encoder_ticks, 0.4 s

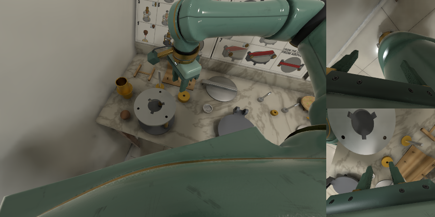R joints 89 41 -84 125 124 -116 22, 377 -141 996, 1 -1 -100, 98 20 1, 42. L joints -14 14 -27 63 15 -44 39, 119 234 468, 0 0 -100, 0 -100 0, 110. Torso joints 337. Base. Head -15 64. Camera 126 -16 1352, 42 -11 -90, -26 -97 0
3066,2511,1089,3475,3456,731,2294,42,1893,2207,1738,2761,2223,1543,2491,110,337,0,0,2048,1878,2775

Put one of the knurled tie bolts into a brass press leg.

3059,2579,1110,3356,3455,736,2228,42,1893,2207,1738,2761,2223,1543,2491,110,337,0,0,2048,1878,2774
